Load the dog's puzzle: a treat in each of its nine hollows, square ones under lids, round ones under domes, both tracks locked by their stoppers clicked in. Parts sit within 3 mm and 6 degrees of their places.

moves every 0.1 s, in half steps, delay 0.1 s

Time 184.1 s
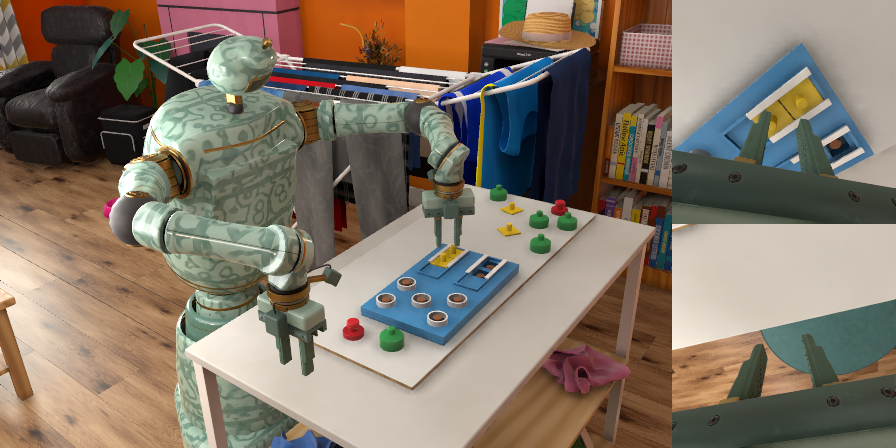C525 R472673474501600500576499435041e407614507 L555679590501600501600499501030e548623660

L565490589
L565492589500500500500
L565494589e497498569
L565496589500500500500e494498564
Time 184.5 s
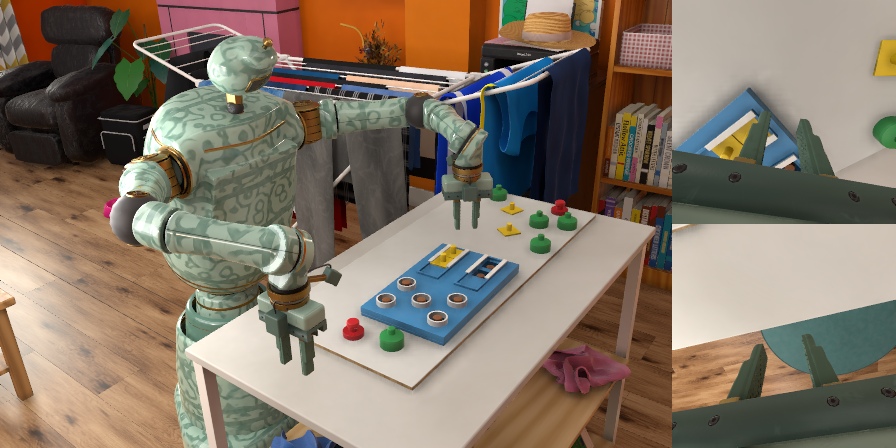C525 R472673475501600500576499435041e407614507 L569677608500600500600500501030e549623676

L564498587
L564502587
L566504586500500500500
L567506588
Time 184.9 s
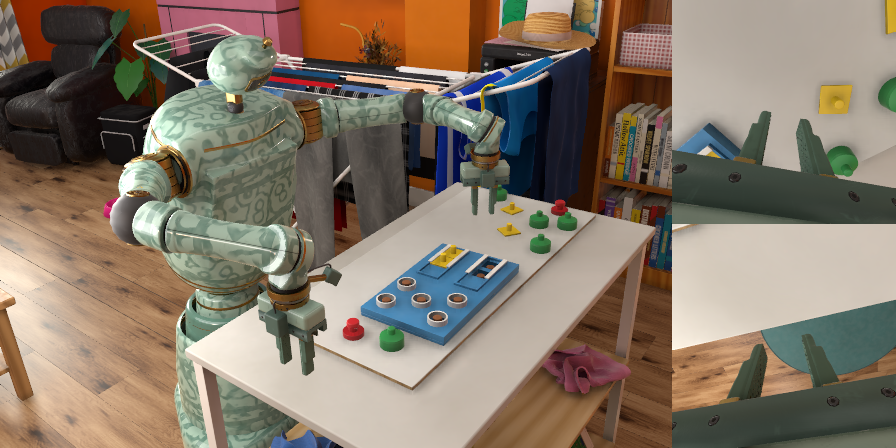C525 R472673475501600500576499435041e407614507 L583677626500600500600500501030e548624688

L565508589499500498500
L564508587
L564510587
L565512589
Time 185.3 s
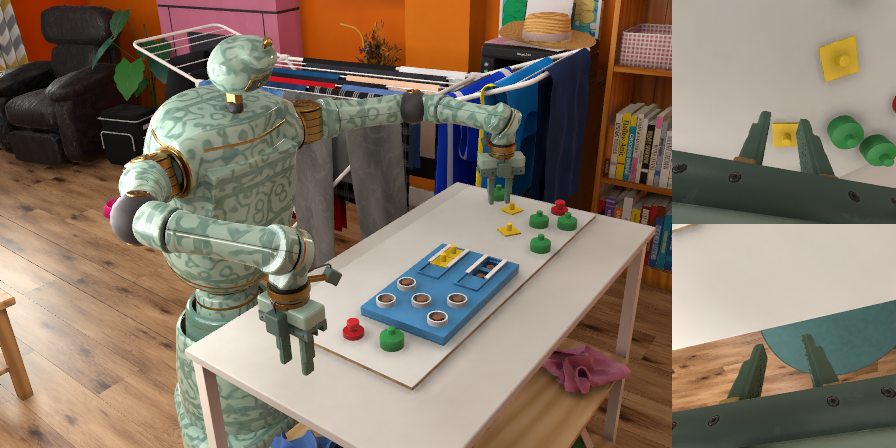C525 R472673475501600500576499435041e407614507 L597679645500600499600500500030e546626696

L558514582
L546512565499500498500
L531508540
L515502517
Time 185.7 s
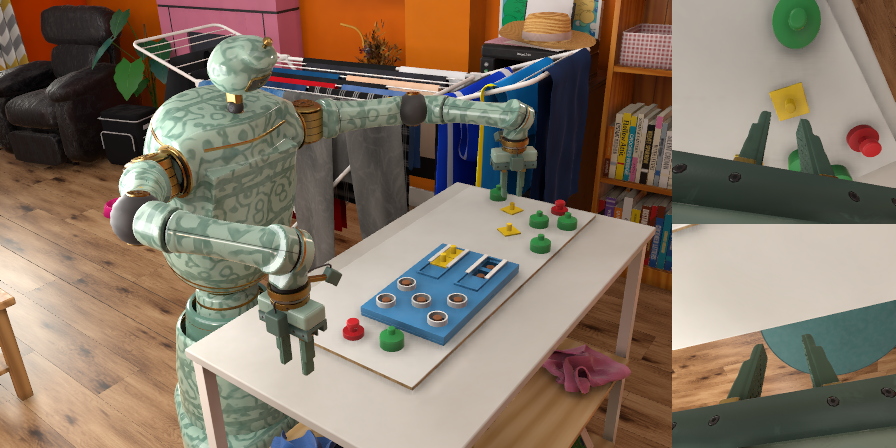C525 R472673475501600500576499435041e407614507 L608682661500600499600500500030e546628697

hold
hold
hold
hold
L497520499
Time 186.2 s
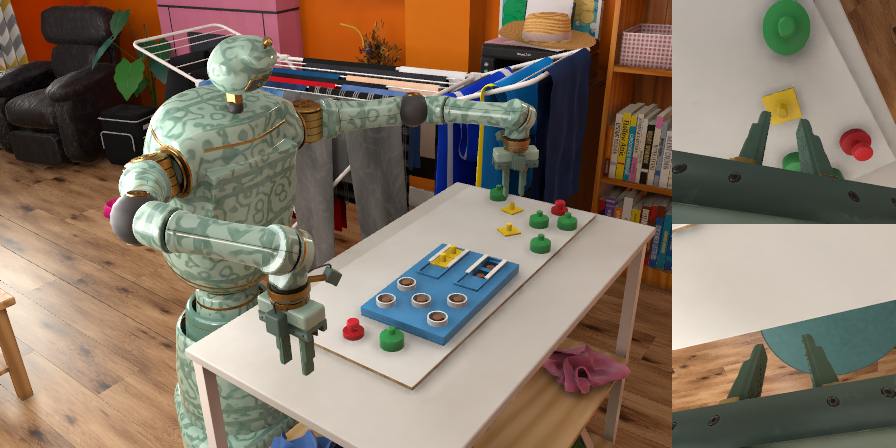C525 R472673475501600500576499435041e407614507 L609682662500600499600500500030e546628697

L498540501
L498544501
L498532501
L498516501
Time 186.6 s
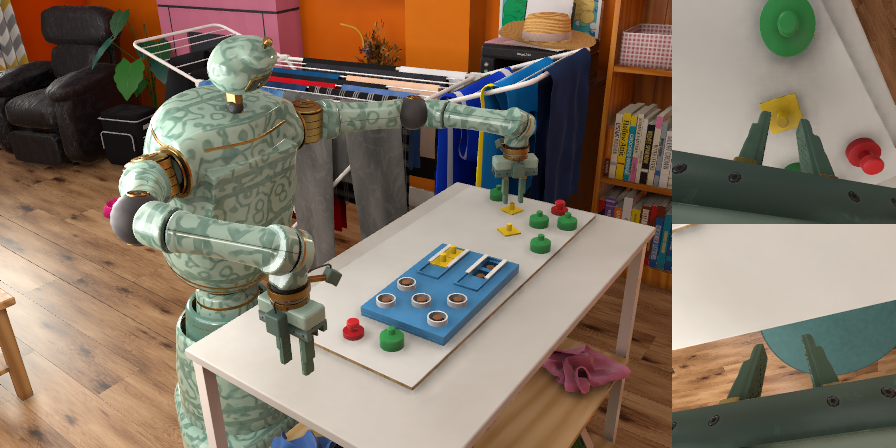C525 R472673475501600500576499435041e407614507 L609689662500600499600500500030e546631697

L500504500500498500500
L500498500
L498498501500500500500
hold
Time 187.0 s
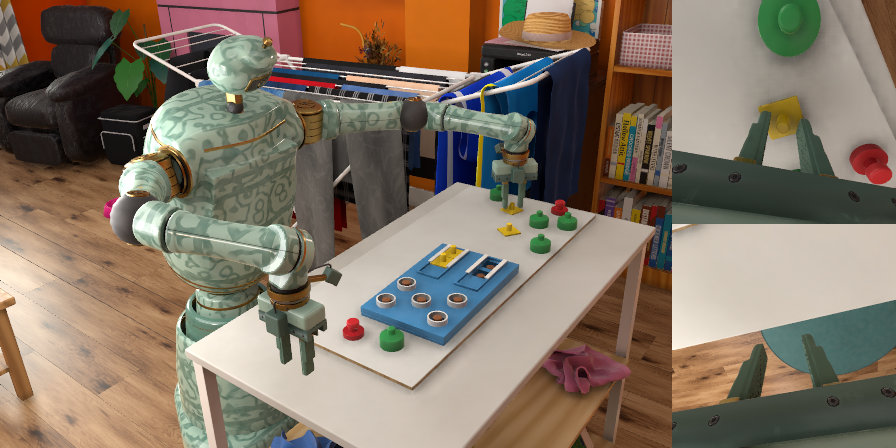C525 R472673475501600500576499435041e407614507 L609691661500600499600500501030e546632696

L498498501500500500470
L500498500
hold
hold
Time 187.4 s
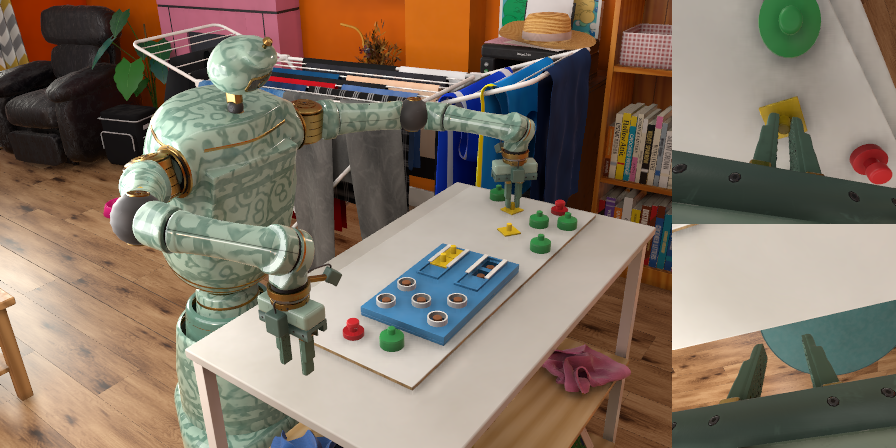C525 R472673475501600500576499435041e407614507 L609691662500600499600500501013e546632697

L498496501
L498480501
L496464498e500480504
L487450475498496501500
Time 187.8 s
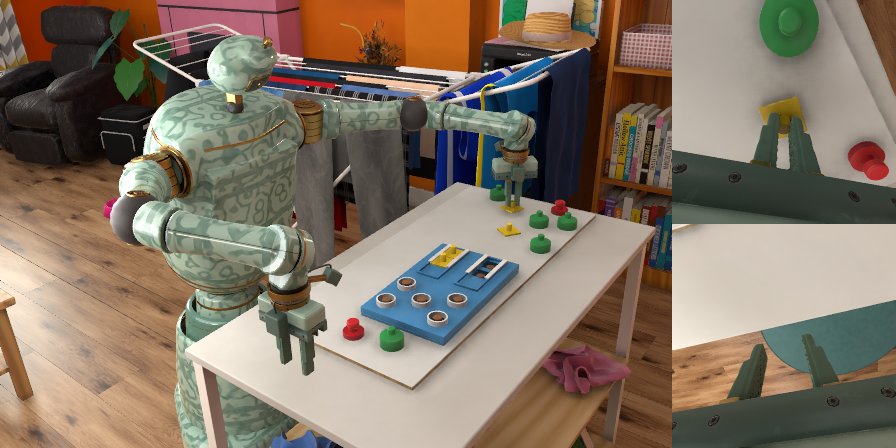C525 R472673475501600500576499435041e407614507 L609688661500600499600500501013e546631697

L475446450497494502500
L462454422497492502500
L455468406495490503500
L453480398495490503500
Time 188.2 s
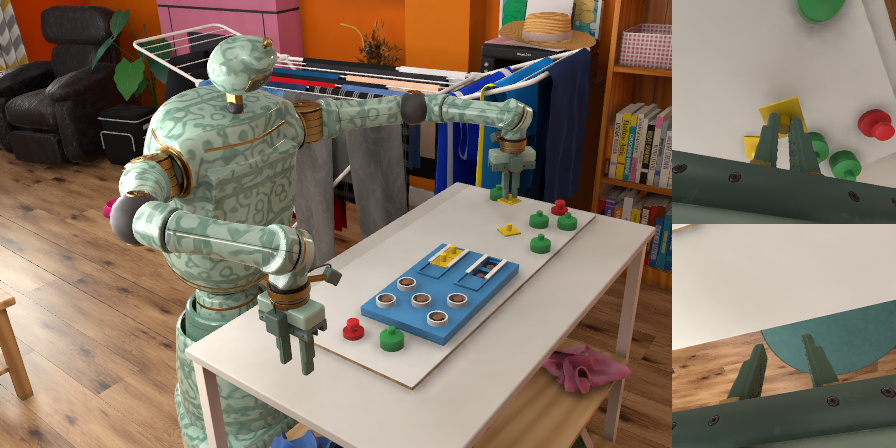C525 R472673475501600500576499435041e407614507 L603678649500600497600500506013e546627696

L450486394494490501500
L450490394494490501500
L451494396494490501500e509490453
L451498396495490503500
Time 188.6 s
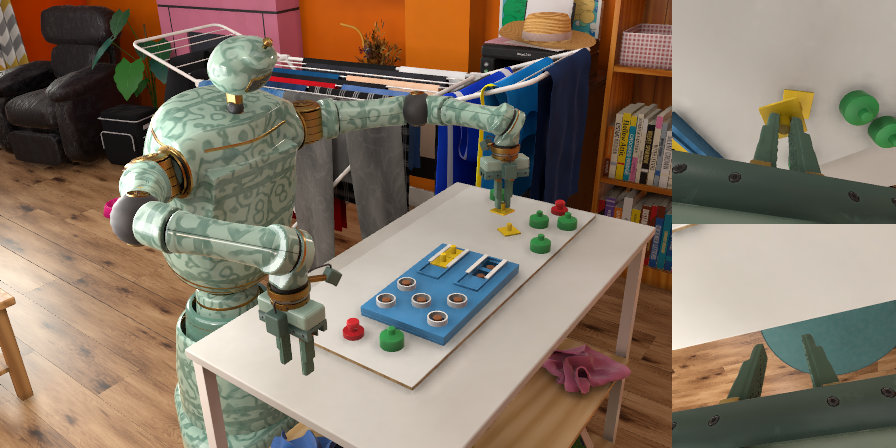C525 R472673475501600500576499435041e407614507 L593676627499600493599502514013e548625688

L450500397494490501500
L450500397494490501500
L450500394494490501500
L450500394494490501500
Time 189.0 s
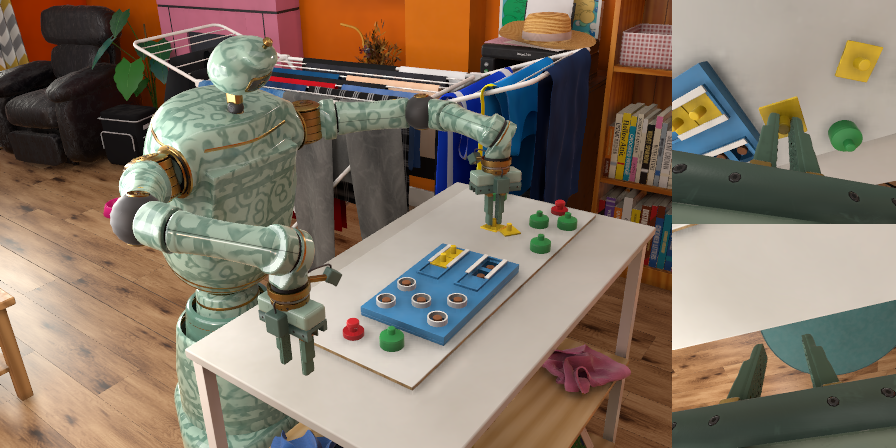C525 R472673475501600500576499435041e407614507 L583676605498599490598504521013e549624676

L450502394493490500500
L451504396493488500500
L451506396493490500500
L451510396495490499500
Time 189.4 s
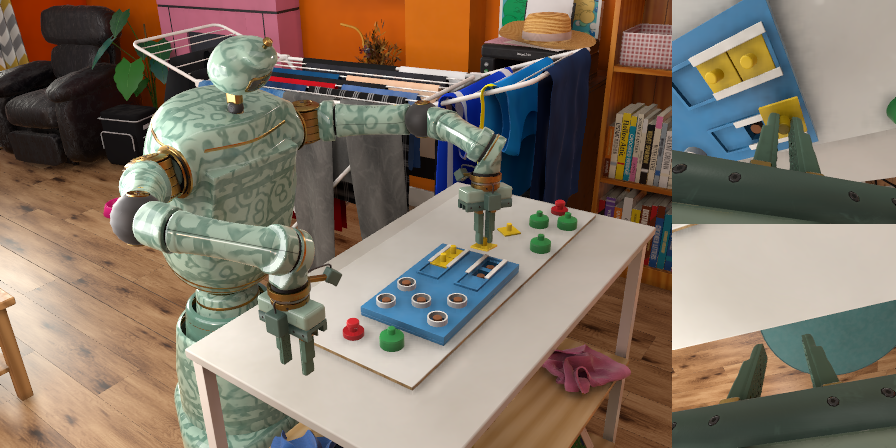C525 R472673475501600500576499435041e407614507 L574677585499599486596505528013e548625661

L453512398496490500500e473500416
L460510414496490500500
L470506434495494499500
L484504465
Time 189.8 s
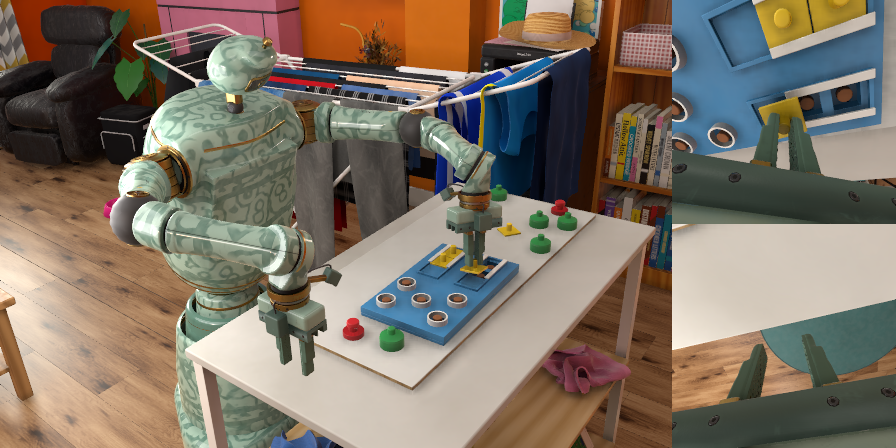C525 R472673474501600500576499435041e407614507 L563679563499599483593507535013e543625643

L496500489
hold
hold
L499506503
L500514504
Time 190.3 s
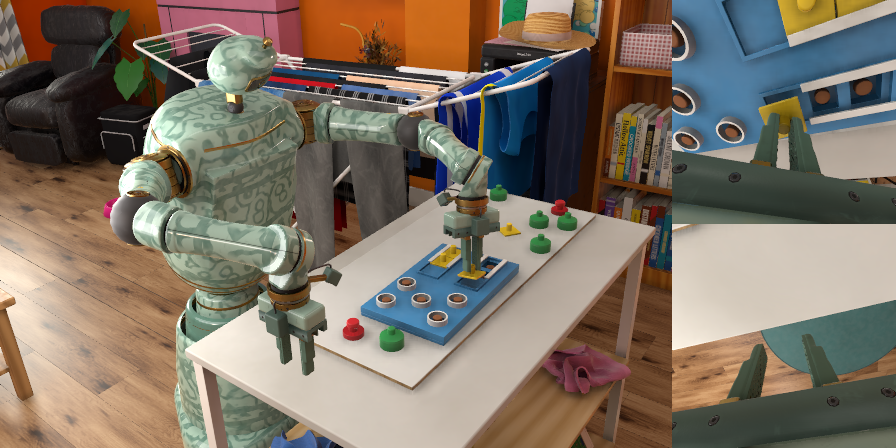C525 R472673475501600500576499435041e407614507 L562680560500598482593507535013e541625639

L499516503
L498510501501500502500
L495504503
L496502505501500502500
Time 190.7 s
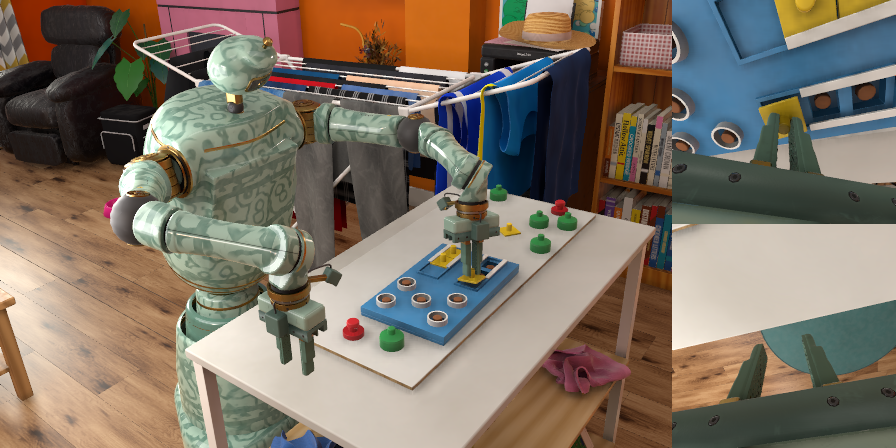C525 R472673475501600500576499435041e407614507 L562683560500598482593507535013e541627639

L499504505507502508500
L499508503510502513500
L500508500509502511500
L501504502506500506500
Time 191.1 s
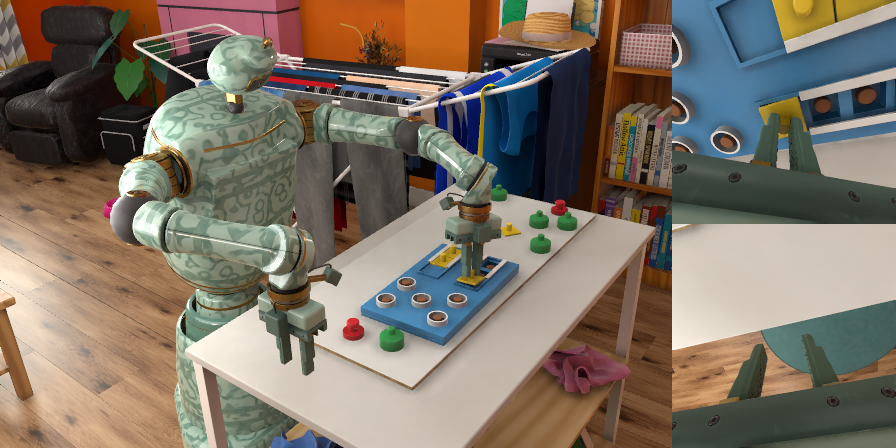C525 R472673474501600500576499435041e407614507 L562684561494599486593510534013e539628636

L503502505506500499500
L507502508510500494500
L507504508516500488500
L504504507518500484500
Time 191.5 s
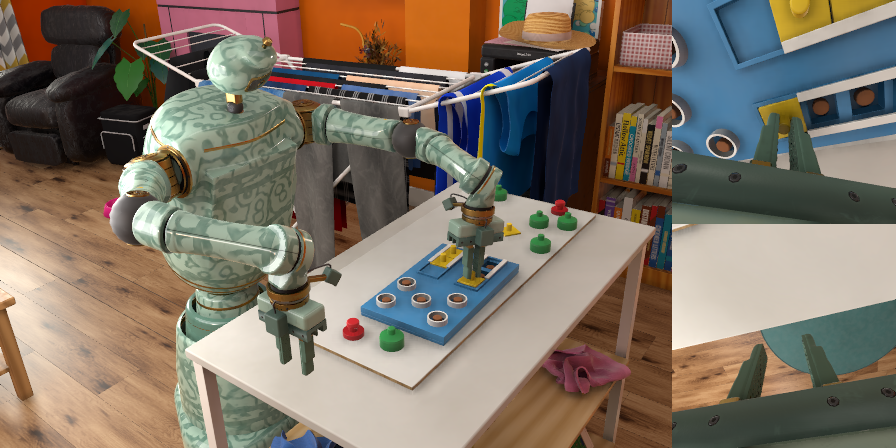C525 R472673475501600500576499435041e407614507 L562685561494599491593509535013e537628632

L508504514513500490500
L515500521505500497500
L513500518
hold
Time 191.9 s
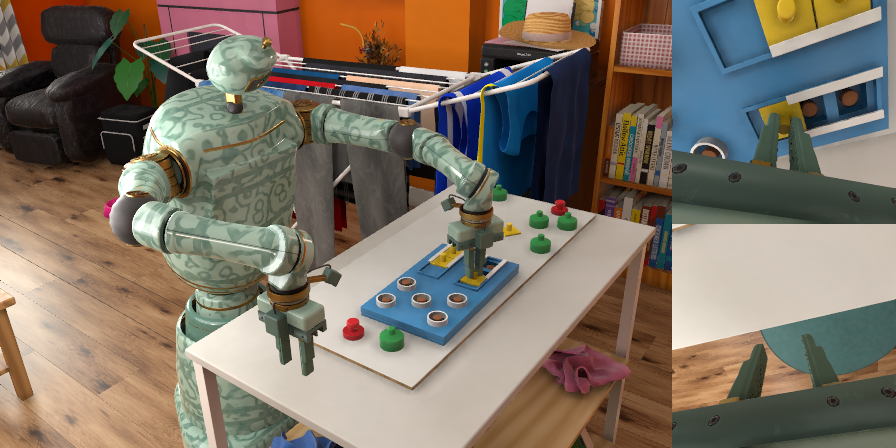C525 R472673474501600500576499435041e407614507 L564685564501600500594499535013e536627630

L498500501
hold
L502500503
L514500520
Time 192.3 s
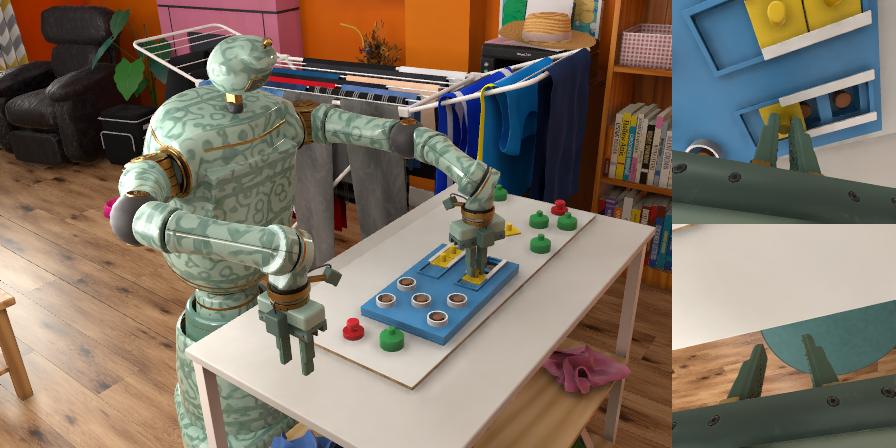C525 R472673475501600500576499435041e407614507 L565685565501600500594499535013e536627631

L530500538
L541500552
L542500554503500501500
L534500545
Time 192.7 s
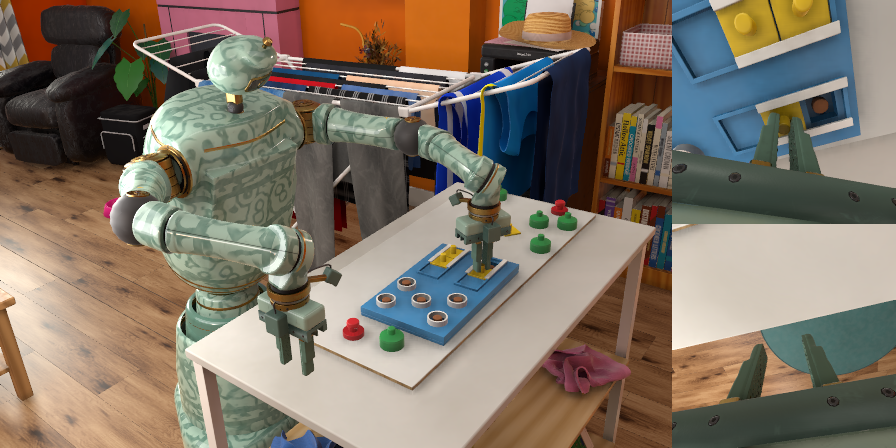C525 R472673475501600500576499435041e407614507 L571685571501600500594499535013e539627637

L523500530
L512498516
L505498509
hold
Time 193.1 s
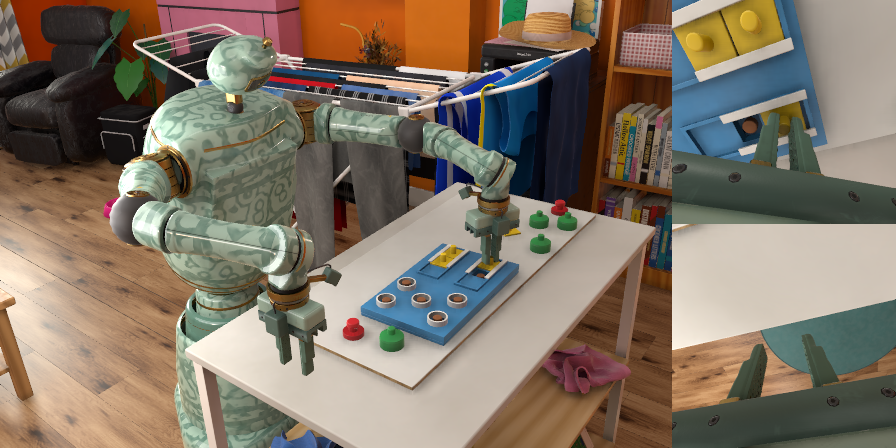C525 R472673475501600500576499435041e407614507 L576685578500600501594499535013e542628641

hold
hold
L500498500500500500518
hold
hold
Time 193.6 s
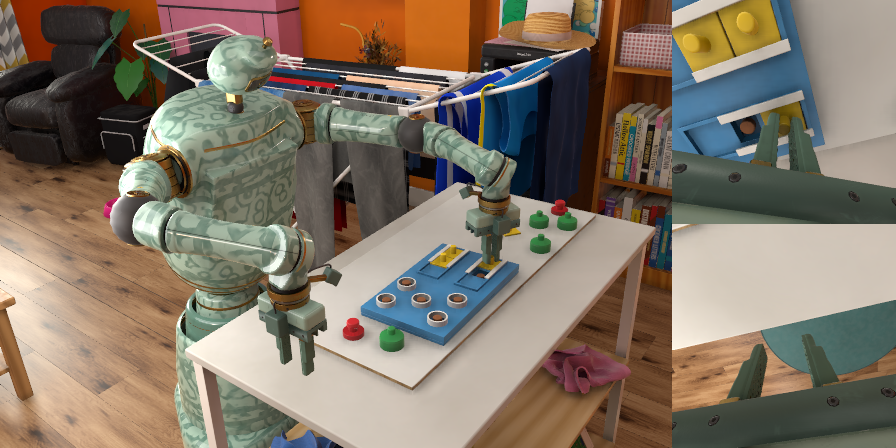C525 R472673475501600500576499435041e407614507 L576685578500600502594499535015e542628641

hold
L498486501
L498462501e500474504
L506454517
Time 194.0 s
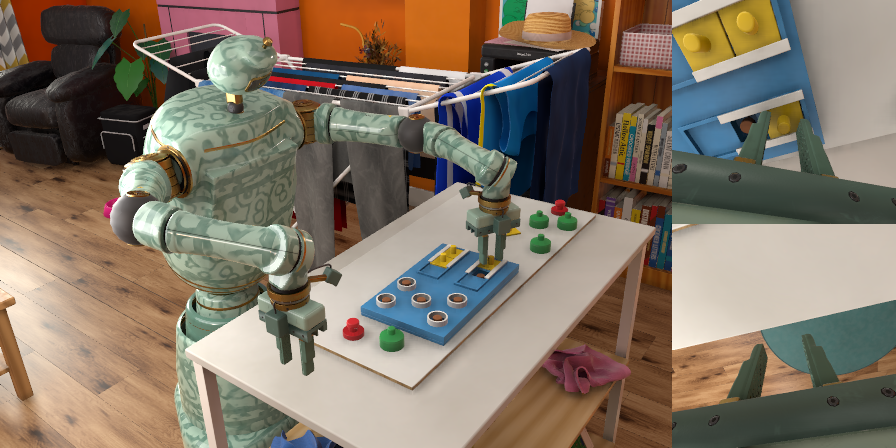C525 R472673475501600500576499435041e407614507 L576684578500600502594499535031e542627641

L518466545
L530484569498500501500
L537492585
L540494593
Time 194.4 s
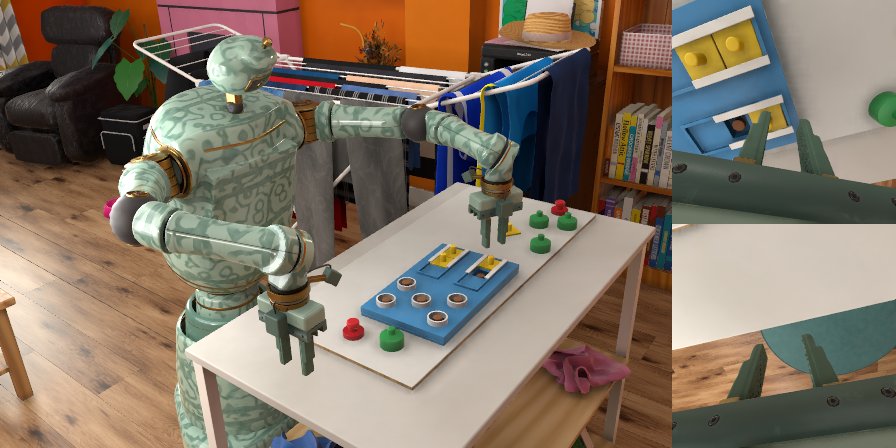C525 R472673475501600500576499435041e407614507 L580678586501600501594499535031e545623649

L540496593
L540502593498500501500
L540508593
L540512593
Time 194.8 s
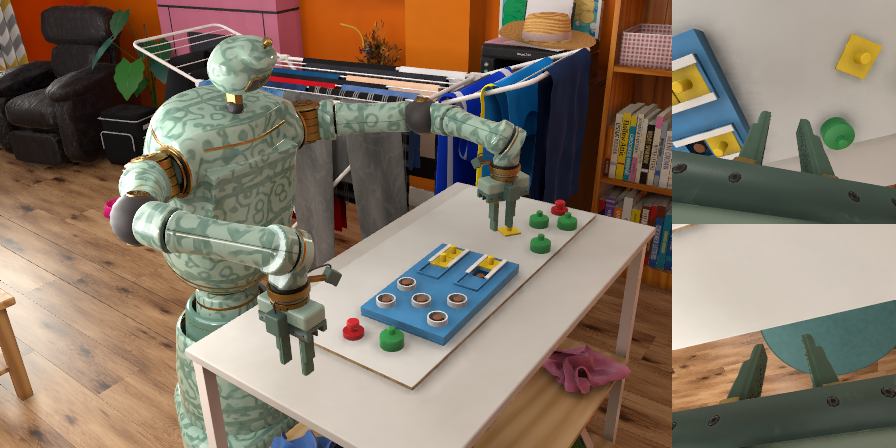C525 R472673474501600500576499435041e407614507 L589677605500600500594500535031e549624666

L539512591
L533514583499498498500e498504555
L529514567e497502542
L520510544
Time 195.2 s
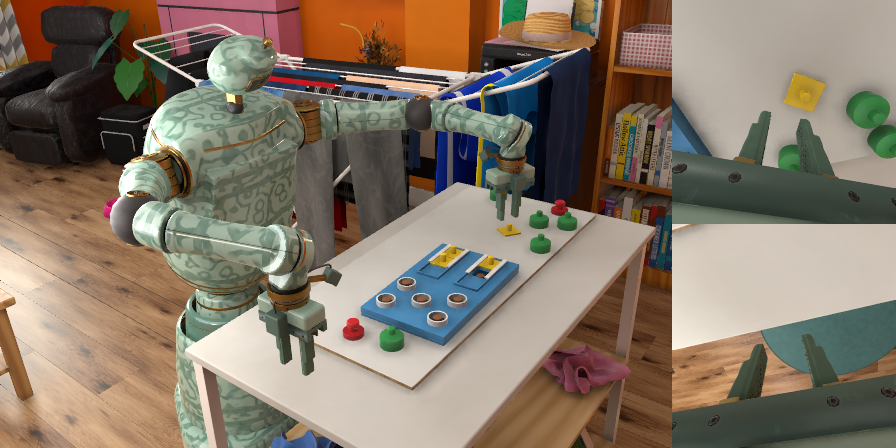C525 R472673475501600500576499435041e407614507 L597680624500600499594500535031e549626679

L507506519
L500500504
hold
hold
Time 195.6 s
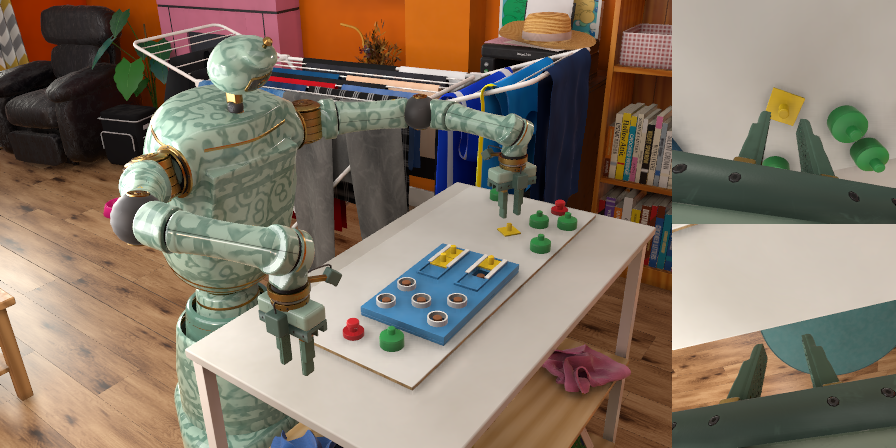C525 R472673475501600500576499435041e407614507 L599682630501600499593500536031e549626682

hold
L500520500
L500540500
L500544500
L500532500
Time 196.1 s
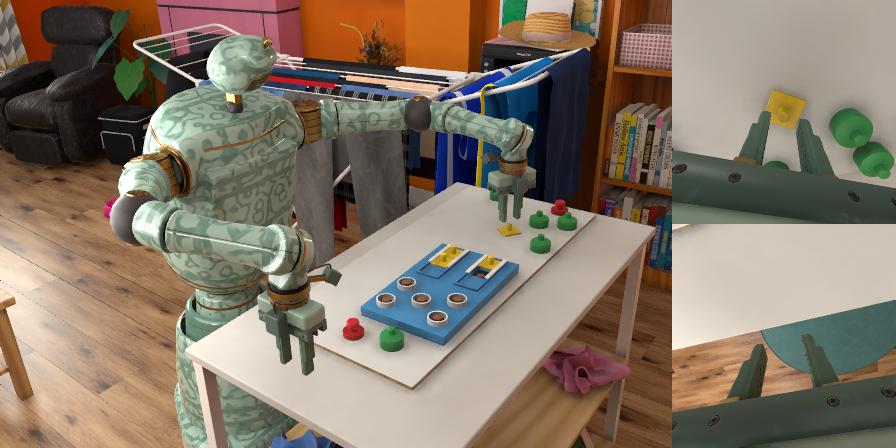C525 R472673475501600500576499435041e407614507 L600686630501600499593500536031e549628682

L498516501
hold
hold
L498500501500500500469
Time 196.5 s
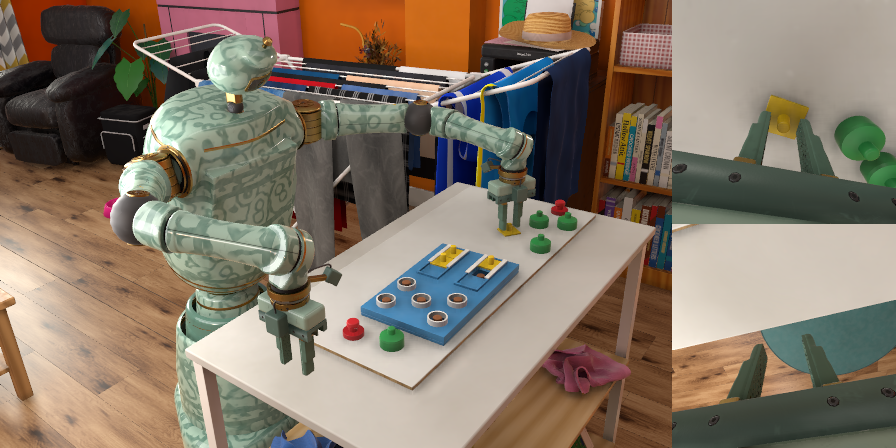C525 R472673475501600500576499435041e407614507 L600690630501600499593500536031e549630682

hold
hold
hold
L500496500
L501482502
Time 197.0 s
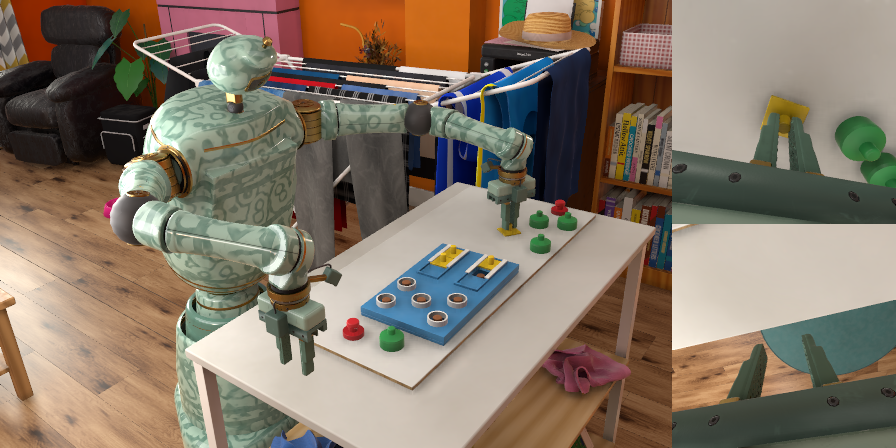C525 R472673475501600500576499435041e407614507 L600691630501600499593500536013e549630682

L497464499
L489450481498494501500
L477444458497486502500
L463450434496480505500
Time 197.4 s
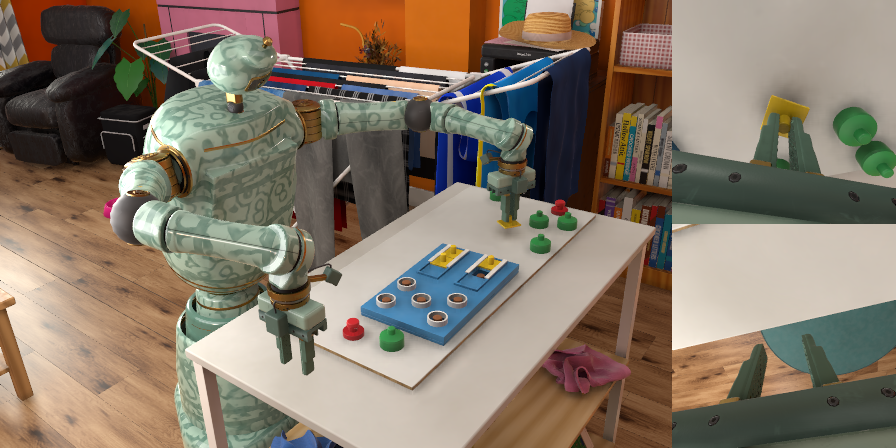C525 R472673475501600500576499435041e407614507 L598683627500600498592500539013e549627682

L453460418494476506500
L449472412493476504500
L450478409495476503500
L448482405495476503500e498480445
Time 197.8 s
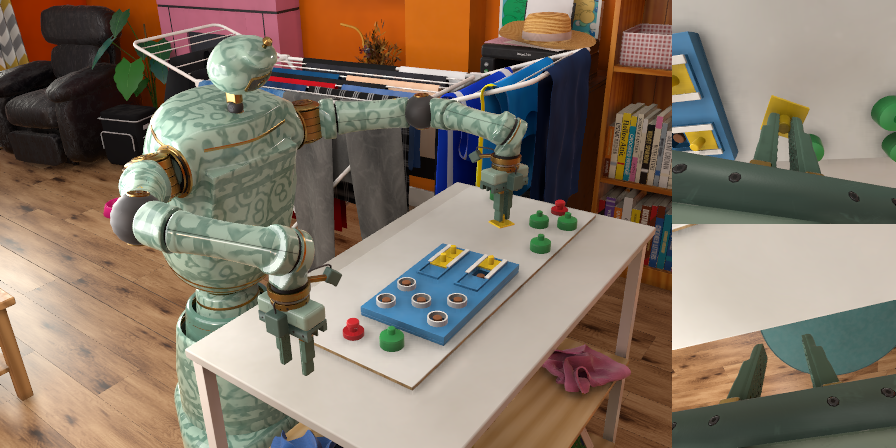C525 R472673475501600500576499435041e407614507 L589675610498600494584505553013e549623674

L448486405492476502500
L448490405492476502500
L449494407492476502500
L450500406494476501500
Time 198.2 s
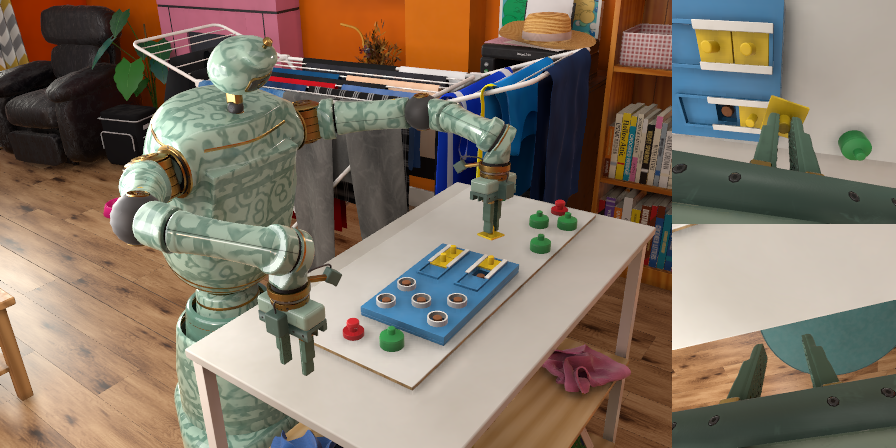C525 R472673475501600500576499435041e407614507 L578673590497599490573509567013e548620662

L451506403493476500500
L452514405493476500500
L453520410491476501500
L460524426493480500500
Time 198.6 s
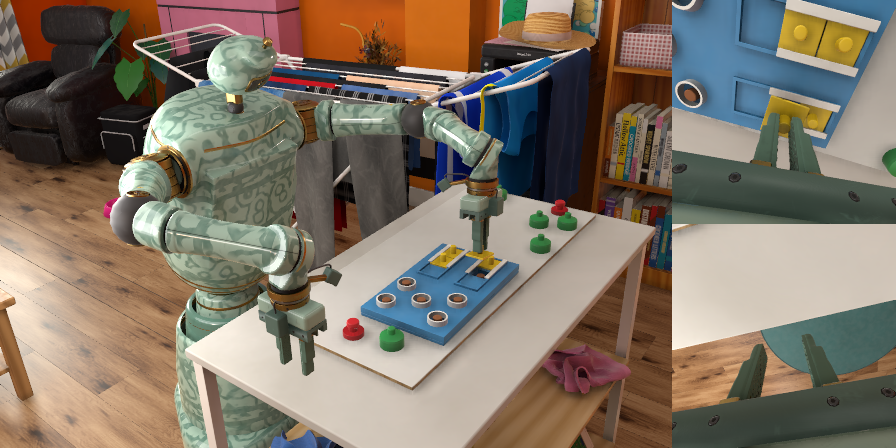C525 R472673475501600500576499435041e407614507 L568675570499599485560512579013e544620648

L470522446495484499500
L482512471
hold
L500500500498500501500
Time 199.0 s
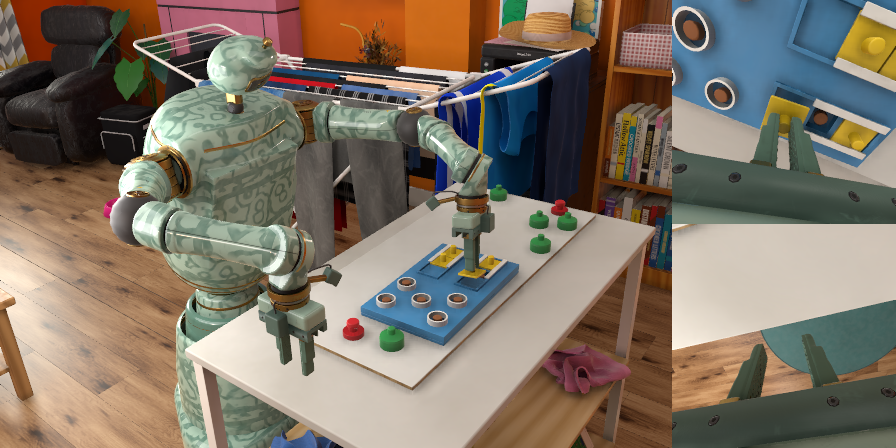C525 R472673474501600500576499435041e407614507 L562679560501598483552514584013e541623639

hold
hold
L499508503
L498516504
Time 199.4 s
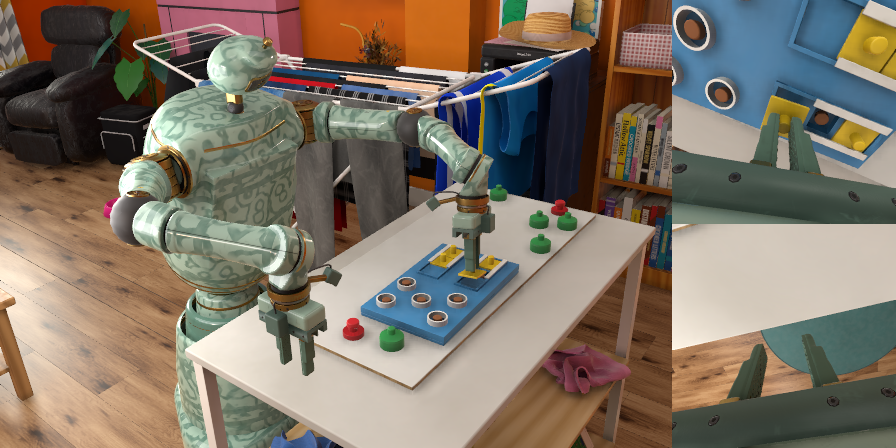C525 R472673474501600500576499435041e407614507 L562679560500598482552515584013e541623639

L498518504
L499512503
L498504504501500502500
L495500503502500503500
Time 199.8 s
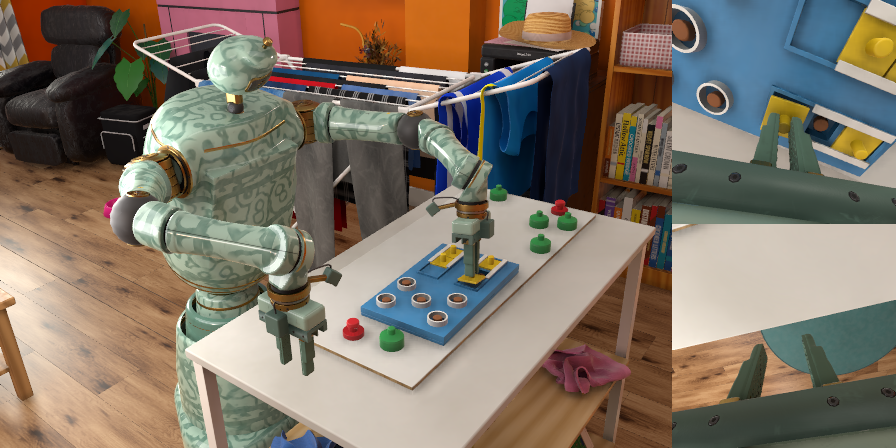C525 R472673475501600500576499435041e407614507 L562683560500598482552515584013e541625640

L497504502507502508500
L500506500510502513500
L501506502509502511500
L502504503506500506500
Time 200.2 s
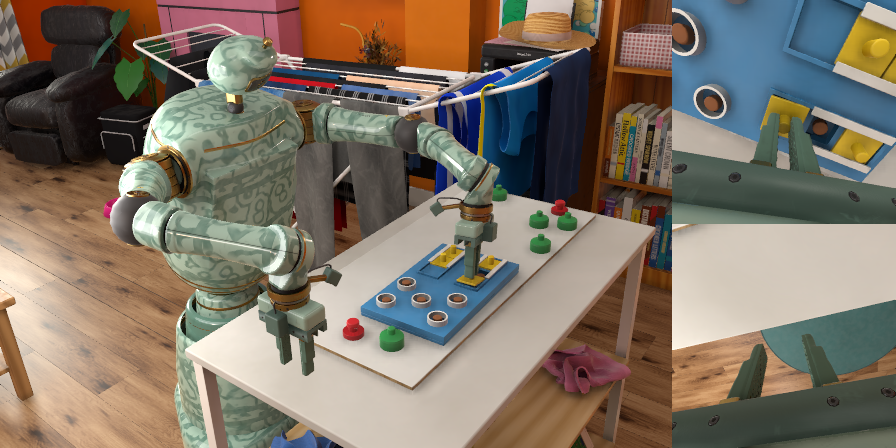C525 R472673474501600500576499435041e407614507 L562684560495599486552514584013e539626636

L503502505506500499500
L503502505508500493500
L503502505513500487500
L504502507518500484500
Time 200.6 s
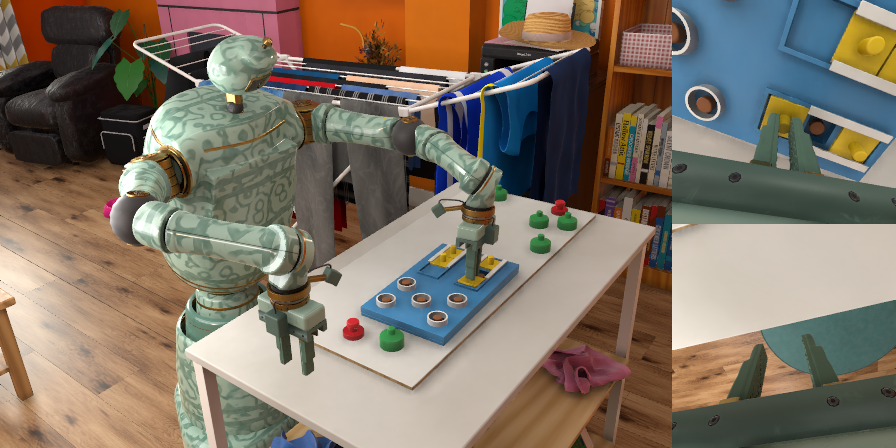C525 R472673475501600500576499435041e407614507 L563685561495600492552509585013e537626632

L510502513514500489500
L516500518
L513500518
hold
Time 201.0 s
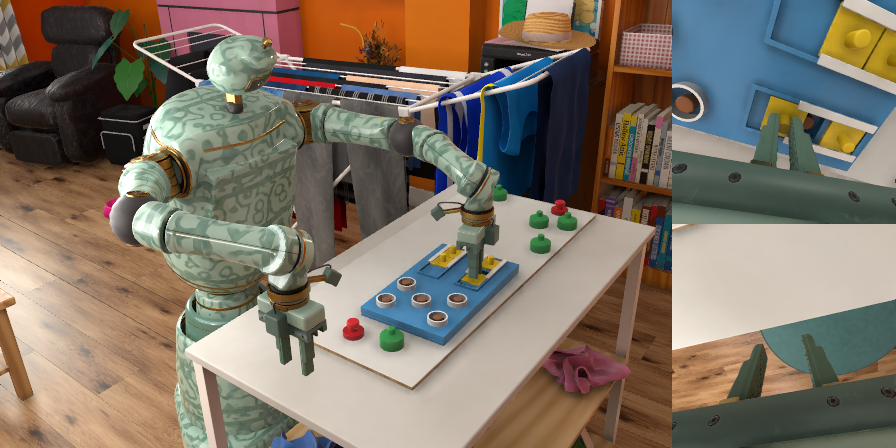C525 R472673475501600500576499435041e407614507 L565685564501600500553499585013e535626630

hold
hold
L508500514e506492510
L517498525
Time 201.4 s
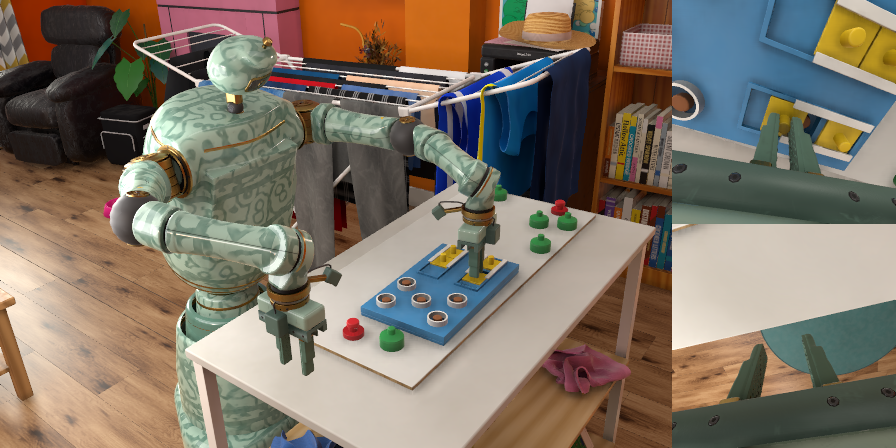C525 R472673475501600500576499435041e407614507 L566685564501600500553499585013e536626631

L521498527
L516498518
L506498510
L502498508
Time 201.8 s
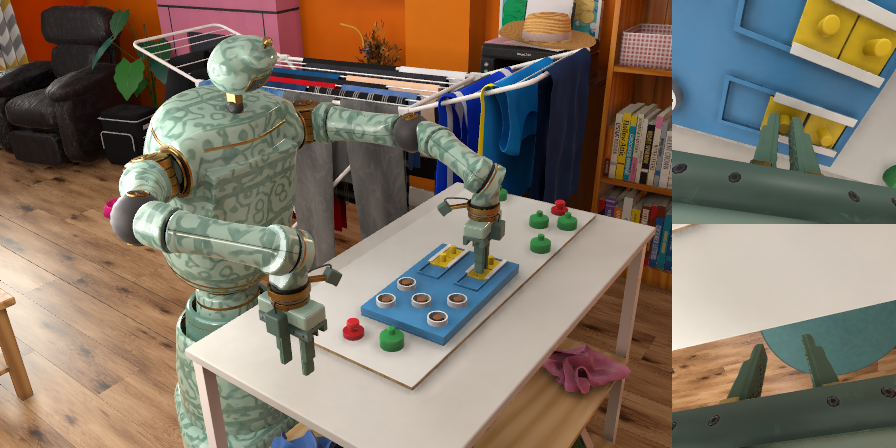C525 R472673475501600500576499435041e407614507 L569685569501600500553499585013e538624634

hold
hold
hold
L499498498500500500520
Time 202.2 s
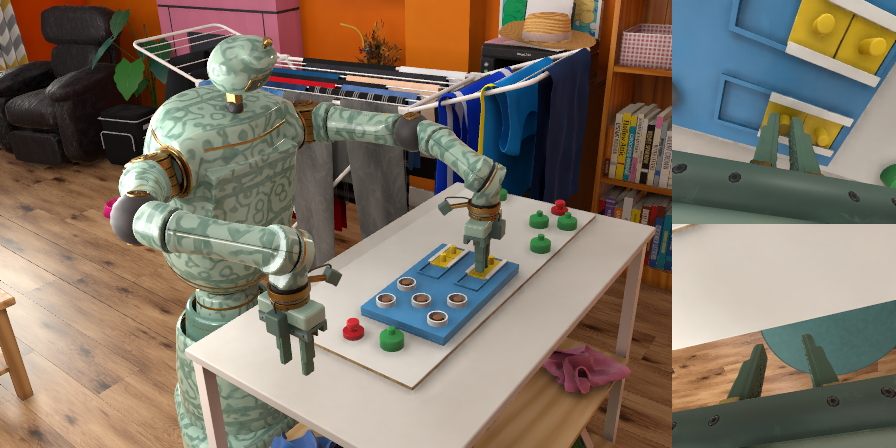C525 R472673475501600500576499435041e407614507 L570685570501600500553499585013e539624635

hold
L498498501
hold
L501494502
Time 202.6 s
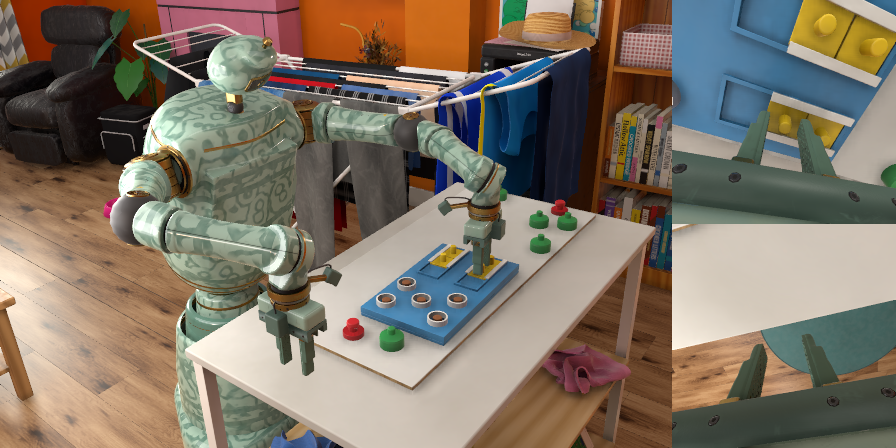C525 R472673475501600500576499435041e407614507 L570685569501600500553499585033e539624635

L500476500
L499458505
L507462535
L520478568500502500500
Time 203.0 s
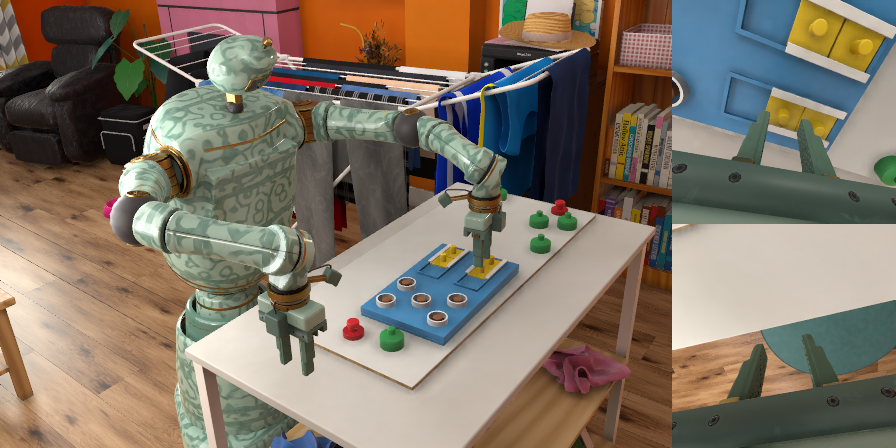C525 R472673474501600500576499435041e407614507 L570680570501600500553499585033e539622636

L530490592500504500500
L531492603500504500500
L530490608501504502500
L530490608499504503500
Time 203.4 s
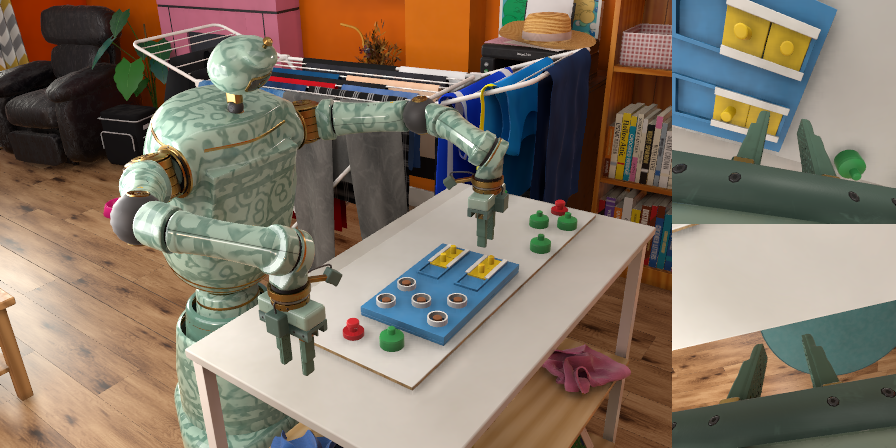C525 R472673475501600500576499435041e407614507 L576677589502600500555499584033e546620654

L530494608499504503500e512496593
L530498608501504502500e504496591
L530498608
L531496610500504500500
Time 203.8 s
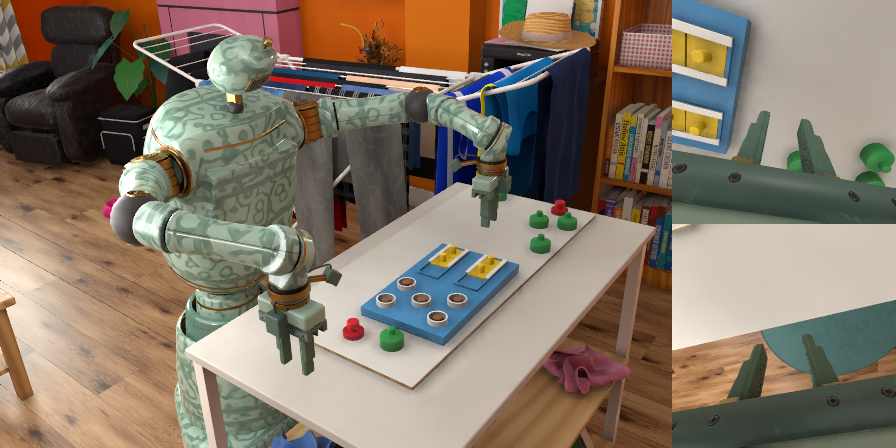C525 R472673475501600500576499435041e407614507 L583676611501600499557500582033e549619674

L532498607500504500500
L532500607503504501500
L532502607503504501500
L531502605500504500500
